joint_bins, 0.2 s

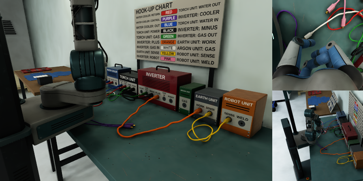R joints 77 -124 2 143 -2 23 83, 289 62 98, 12 17 -98, 82 -57 0, 25, tips 0 -22 157, -12 0 129, 0 22 157, 23 0 97. Torso joints 594. Base. Camera -303 -678 391, 76 58 -28, 60 -80 -2

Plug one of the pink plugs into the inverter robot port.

127 122 131 131 129 123 133 40 128 128 128 128 128 128 128 128 128 128 128 128 128 128 128 128
